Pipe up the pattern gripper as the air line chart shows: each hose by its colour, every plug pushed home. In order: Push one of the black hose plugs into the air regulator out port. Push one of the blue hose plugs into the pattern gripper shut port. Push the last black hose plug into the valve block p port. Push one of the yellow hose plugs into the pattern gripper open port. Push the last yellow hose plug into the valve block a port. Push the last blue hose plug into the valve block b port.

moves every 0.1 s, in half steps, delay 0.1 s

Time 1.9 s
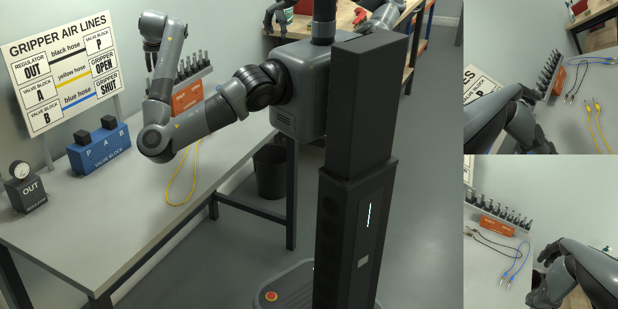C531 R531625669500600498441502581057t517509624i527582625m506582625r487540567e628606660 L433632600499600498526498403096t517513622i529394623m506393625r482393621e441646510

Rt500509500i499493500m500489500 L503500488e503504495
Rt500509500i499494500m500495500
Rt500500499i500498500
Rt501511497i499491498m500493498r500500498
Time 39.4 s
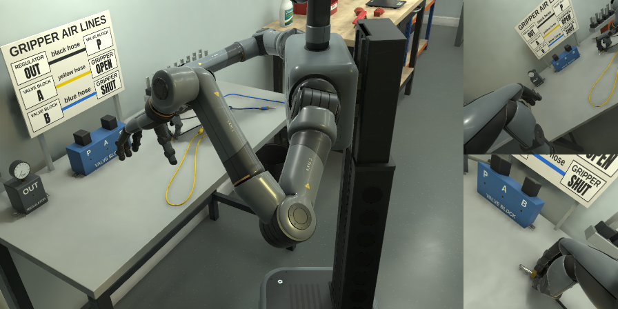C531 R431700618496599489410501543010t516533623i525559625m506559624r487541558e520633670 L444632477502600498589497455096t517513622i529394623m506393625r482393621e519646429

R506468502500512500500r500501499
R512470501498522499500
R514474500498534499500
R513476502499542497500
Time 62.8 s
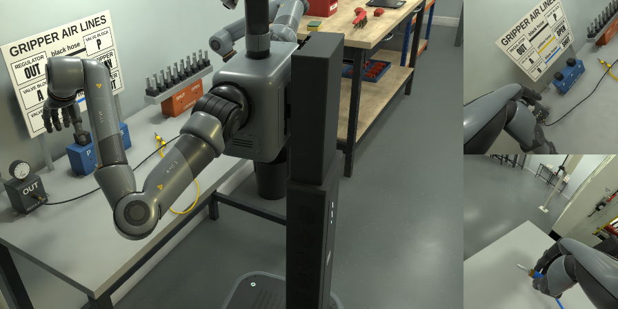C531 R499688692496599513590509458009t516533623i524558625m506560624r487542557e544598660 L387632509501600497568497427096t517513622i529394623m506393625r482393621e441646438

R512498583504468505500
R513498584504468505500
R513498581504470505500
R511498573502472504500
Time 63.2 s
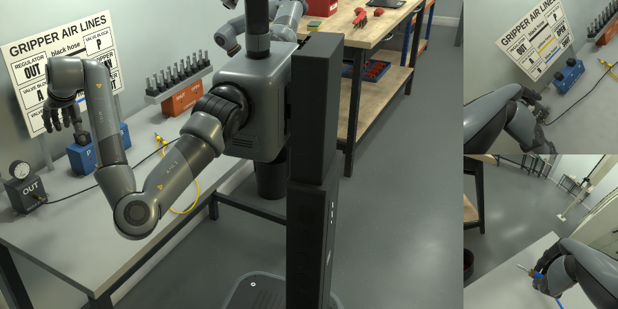C531 R502688710489599513597513481009t516533623i524558625m506560624r487542557e543599661 L387632509501600497568497427096t517513622i529394623m506393625r482393621e441646438

R507498561502476504500
R504498534
R502498511502496501500
R500500500
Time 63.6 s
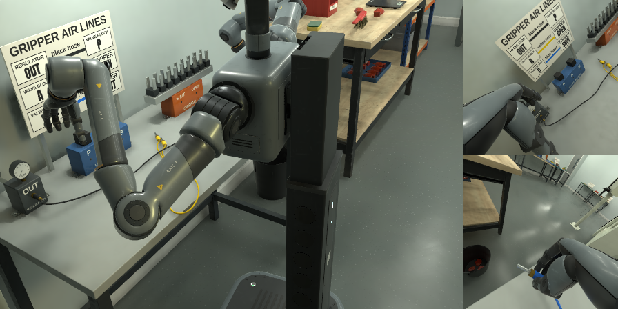C531 R504687723485598511599515497009t516533623i524558625m506560624r487542557e542601662 L387632509501600497568497427096t517513622i529394623m506393625r482393621e441646438

hold
hold
hold
hold
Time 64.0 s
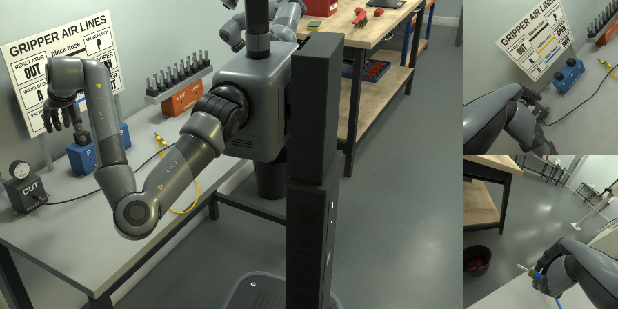C531 R504687723485598512599516498009t516533623i524558625m506560624r487542557e542601662 L387632509501600497568497427096t517513622i529394623m506393625r482393621e441646438

hold
R524498514
R551498527
R577498533501496503500
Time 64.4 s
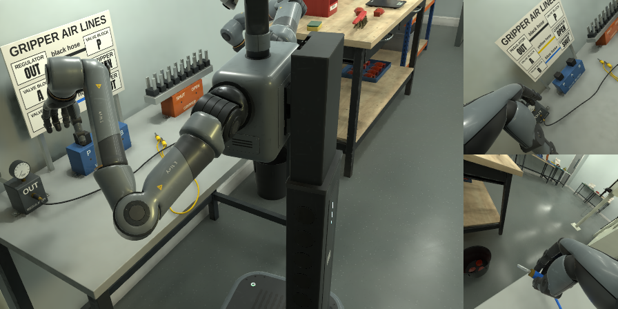C531 R507687725485598512599515497009t516533623i524558625m506560624r487542557e543601661 L387632508501600497568497427096t517513622i529394623m506393625r482393621e441646438

R581498523499492504500
R542492477500482507500
R493488425498474511500
R466488400498470511500e541442458
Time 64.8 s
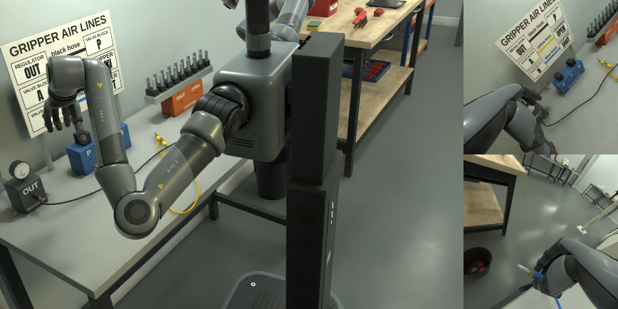C531 R518686721478597509597521510009t516533623i524558625m506560624r487542557e551590655 L387631509501600497568497427096t517513622i529394623m506393625r482393621e441646438

R458488397497470512500
R454492404495470514500
R452496407495468511500
R446498408493468510500t504518494r500501499
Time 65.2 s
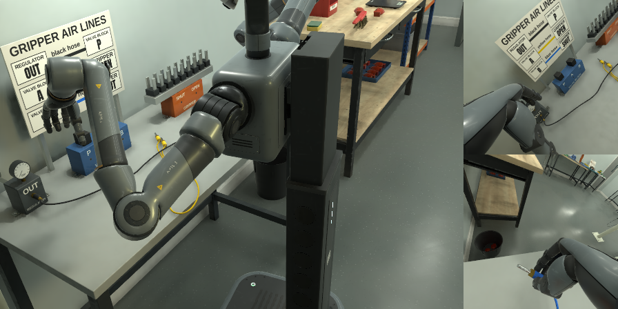C531 R510684702470595502592528528009t516533623i524558625m506560624r487542557e556583649 L387632508501600497568497427096t517513622i529394623m506393625r482393621e441646438

R441498409492470512500
R436498413492470512500
R434500415492468512500
R432502418491468510500
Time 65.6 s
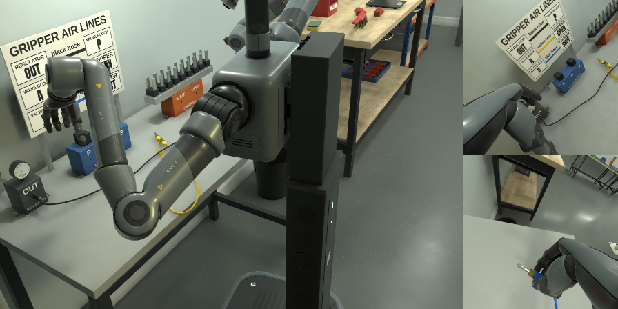C531 R496684682463592490580537547009t516533623i524558625m506559624r486543556e558579645 L387632508501600497568497427096t517513622i529394623m506393625r482393621e441646438

R431502420492470509500
R429504419490470508500
R431506420489470509500
R425510425489468509500
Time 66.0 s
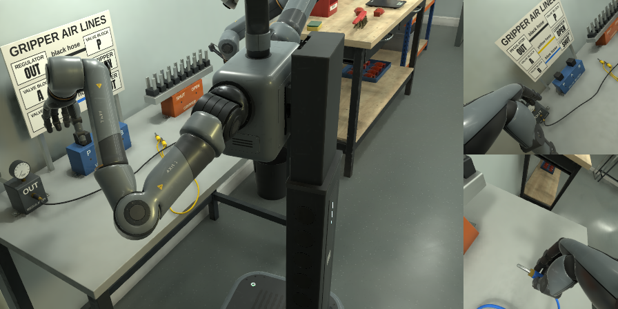C531 R481684663461589475565546561009t516533623i524558625m506559624r486543556e556582648 L387632509501600497568497427096t517513622i529394623m506393625r482393621e441646438

R422514437490470508500
R420524475492480504500
R426532510496492502500
R440526525499498502500
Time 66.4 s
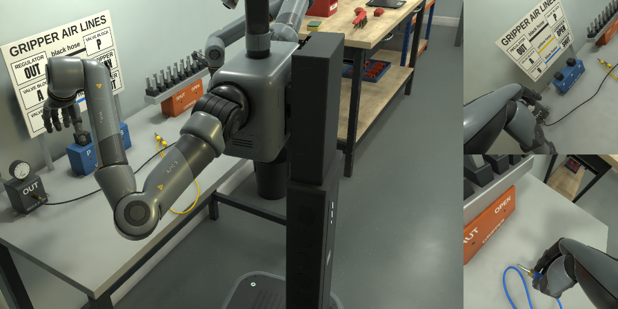C531 R465688654463585463551552569009t516533623i524558625m506559624r486543556e548591657 L387632508501600497568497427096t517513622i529394623m506393625r482393621e441646438

R459512525
R481502514
R495498504
R500498500
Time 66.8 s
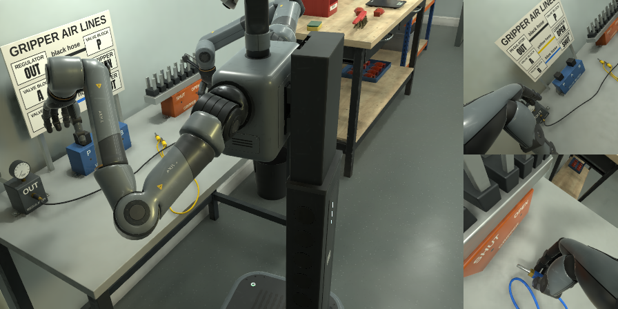C531 R457691658463585462550552569009t516533623i524558625m506559624r486543556e541600662 L387632509501600497568497427096t517513622i529394623m506393625r482393621e441646438

R500500500
hold
hold
hold
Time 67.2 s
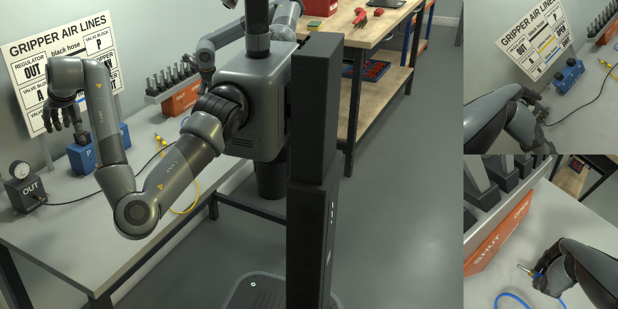C531 R457691658463585462550552569009t516533623i524558625m506559624r486543556e541600662 L387632509501600497568497427096t517513622i529394623m506393625r482393621e441646438

hold
hold
hold
hold
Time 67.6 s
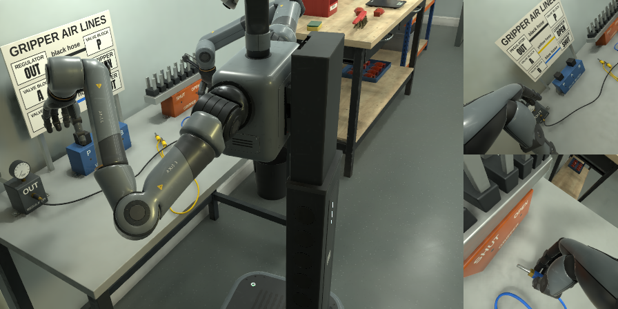C531 R457691658463585463550552569009t516533623i524558625m506559624r486543556e541600662 L387632509501600497568497427096t517513622i529394623m506393625r482393621e441646438

hold
hold
hold
hold
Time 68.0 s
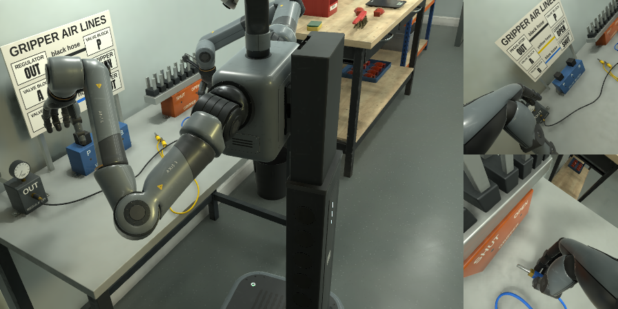C531 R457691658463585463550552569009t516533623i524558625m506559624r486543556e541600662 L387632509501600497568497427096t517513622i529394623m506393625r482393621e441646438

hold
hold
Rt503516495i499491497m500495498
Rt503513496i499492497m500496498
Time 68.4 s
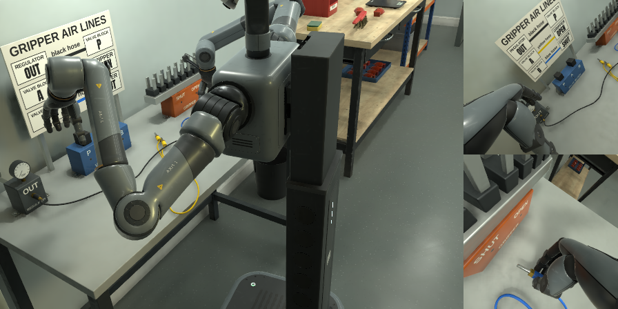C531 R457691658463585463550552569009t516533623i524558625m506559624r486543556e541600662 L387632509501600497568497427096t517513622i529394623m506393625r482393621e441646438

hold
hold
Rt502513496
hold
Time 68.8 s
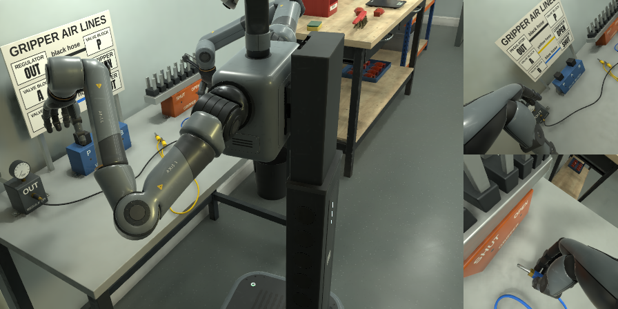C531 R457691658463585463550552569009t517533624i525558625m506560624r486543556e541600662 L387632509501600497568497427096t517513622i529394623m506393625r482393621e441646438

hold
hold
hold
hold
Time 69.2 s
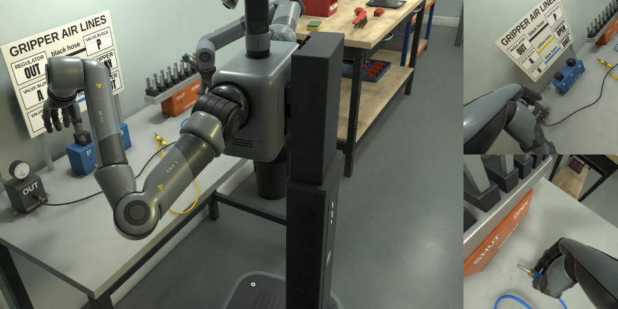C531 R457691658463585463550552569009t516533623i525558625m506560624r486543556e541600662 L387632509501600497568497427096t517513622i529394623m506393625r482393621e441646438

hold
hold
hold
hold
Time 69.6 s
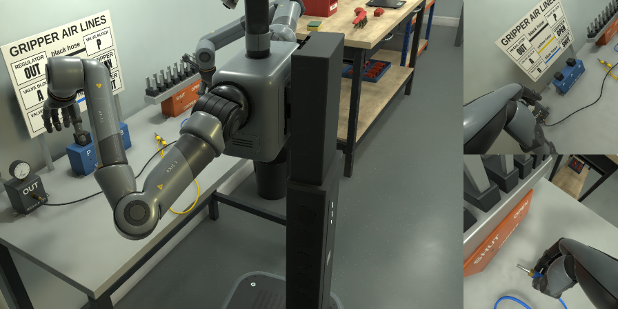C531 R457691658463585463550552569009t516533623i525558625m506560624r486543556e541600662 L387632509501600497568497427096t517513622i529394623m506393625r482393621e441646438

hold
hold
hold
hold
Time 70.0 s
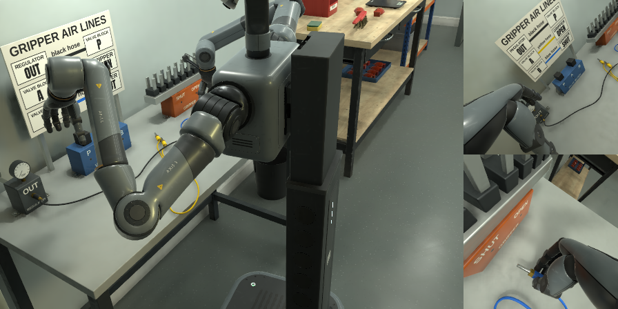C531 R457691658463585463550552569009t516533623i525558625m506560624r486543556e541600662 L387632509501600497568497427096t517513622i529394623m506393625r482393621e441646438

R487500508
R476498515
R469498520498500499500
R471498521
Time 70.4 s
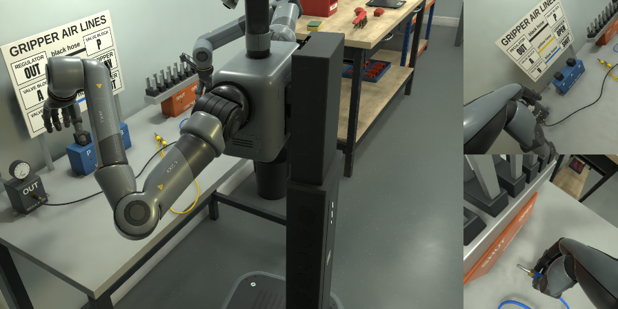C531 R454690660463585462550553569009t516533623i525558625m506560624r486543556e540601663 L387632509501600497568497427096t517513622i529394623m506393625r482393621e441646438

R471498519500502500500
R473498518e477512506
R478500514e478508504
R484500509500500500500
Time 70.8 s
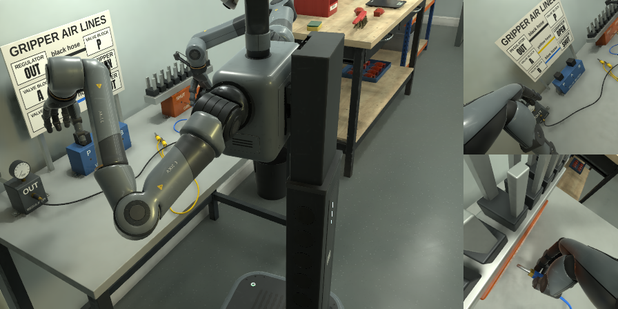C531 R448690664463585462551553568009t516533623i525558625m506560624r486543556e535605664 L387632509501600497568497427096t517513622i529394623m506393625r482393621e441646438

R488500507
R491498506
R492498504
R493500503
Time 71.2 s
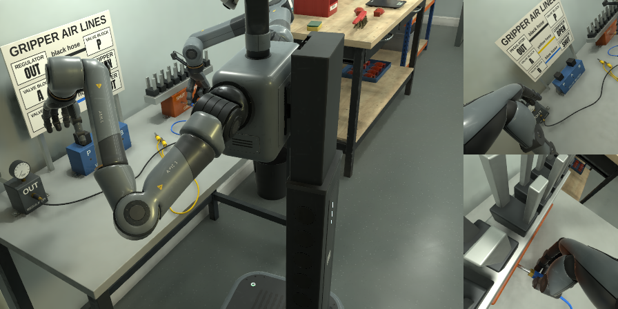C531 R445690666463585462551553568009t516533623i525558625m506560624r486543556e532606665 L387632509501600497568497427096t517513622i529394623m506393625r482393621e441646438

R496500502
hold
hold
hold
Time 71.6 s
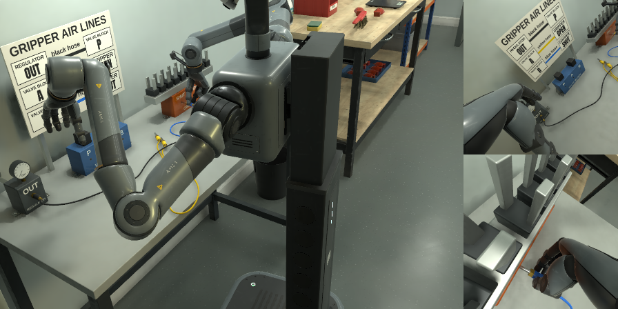C531 R445690666463585462551553568009t516533623i525558625m506560624r486543556e532607665 L387632509501600497568497427096t517513622i529394623m506393625r482393621e441646438

hold
R492500504t502516495i499490497m500495498
R483500510t503523492i499487496m500491497r500499501
R478500514t503524491i499486495
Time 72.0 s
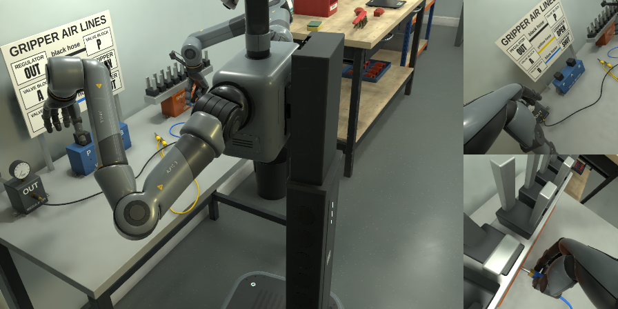C531 R444690667463585462551553568009t516534623i525558625m506560624r486543556e531607665 L387632509501600497568497427096t517513622i529394623m506393625r482393621e441646438

R476500515t504525490i499485494m500489496
R474498517t505528488i499483493m500487494
R474498517t506531486i499482492m500486493r500501499
R473500518t508533485i499482492m500485492
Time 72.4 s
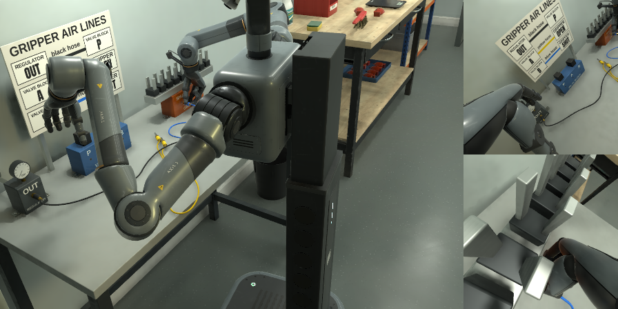C531 R441690669464585462552553568008t513534623i524557625m506560624r487542557e528610666 L387631508501600497568498427096t517513622i529394623m506393625r482393621e441646438

R473500515t508532485
R474502514m500486493
R478500512
hold
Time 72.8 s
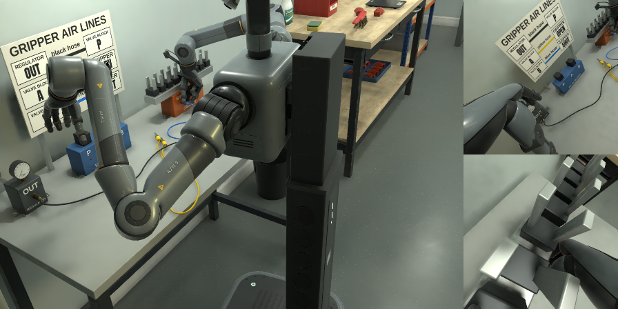C531 R438690671464585462552553568007t510535623i524557625m506559624r486543556e525611666 L387631508501600497568498427096t517513622i529394623m506393625r482393621e441646438

hold
R492502502
R499500497
R506502494
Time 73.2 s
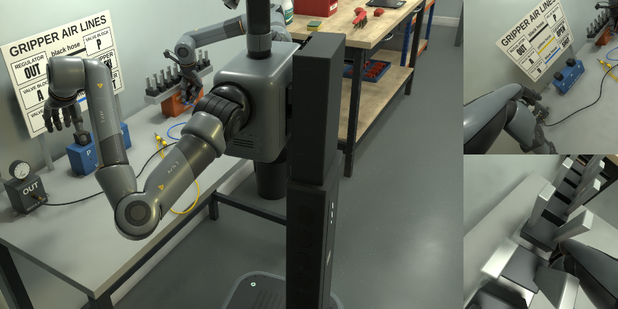C531 R438690671463585462552553568007t511535623i524557625m506559624r486543556e525611666 L387631508501600497568497427096t517513622i529394623m506393625r482393621e441646438

R508502491
R508502491
R507502493
R507502493 L502500501
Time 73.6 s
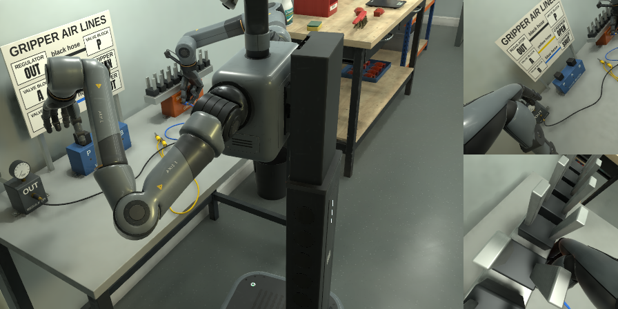C531 R438690670463585462551553568007t513535623i524557625m506559624r486543556e527610666 L387632509501600497568497427096t517513622i529394623m506393625r482393621e441646438

hold
Rt506532485 L501498498
hold
hold
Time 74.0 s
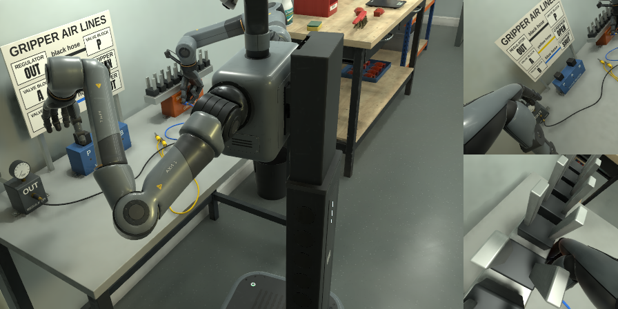C531 R438690670462585462551553568007t513535623i524557625m506559624r486543556e527610666 L386632509501600497568497427096t517513622i529394623m506393625r482393621e441646438

hold
hold
Rt505531485
hold
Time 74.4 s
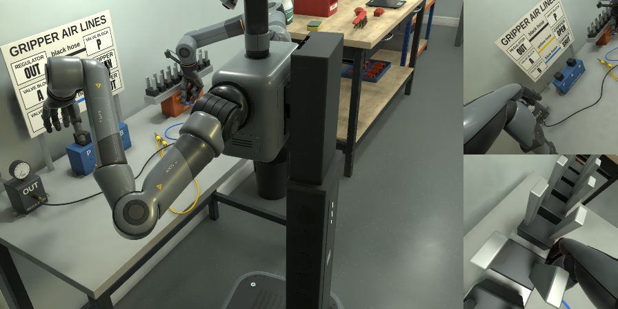C531 R438690670462585463551553568007t513535623i524557625m506559624r486543556e527610666 L386632509501600497568497427096t517513622i529394623m506393625r482393621e440646438

hold
hold
R507502493 L503500495
hold
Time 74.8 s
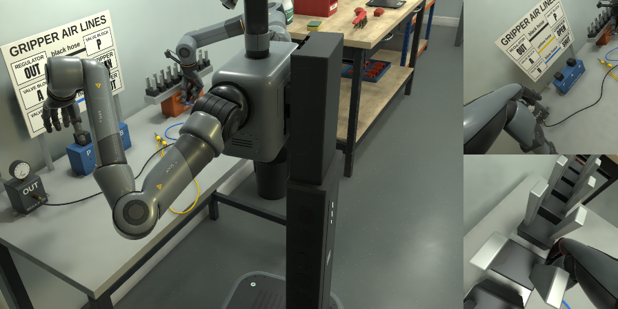C531 R438690670462585463551553568007t513535623i524557625m506559624r486543556e527610666 L386632509501600497568497427096t517513622i529394623m506393625r482393621e440646438

Rt504531486 L504498498
hold
hold
hold
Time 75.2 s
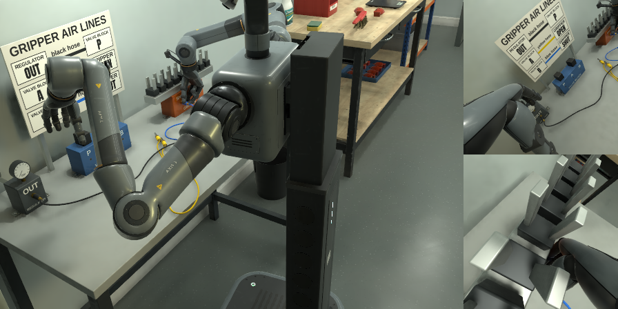C531 R438690670462585463551553568007t512535623i524557625m506559624r486543556e527610666 L387632509501600497568497427096t517513622i529394623m506393625r482393621e441646438

hold
hold
hold
hold
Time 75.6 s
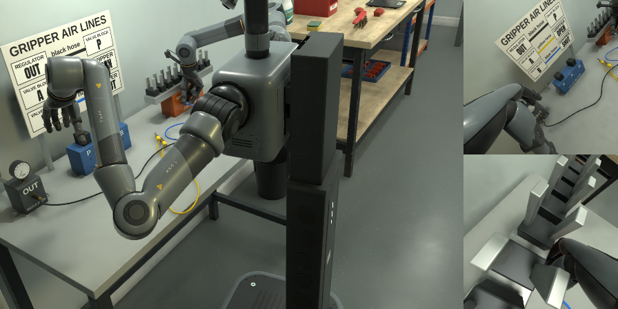C531 R438690670462585463551553568007t512535623i524557625m506559624r486543556e527610666 L387632509501600497568497427096t517513622i529394623m506393625r482393621e441646438

hold
hold
hold
Rt503531486
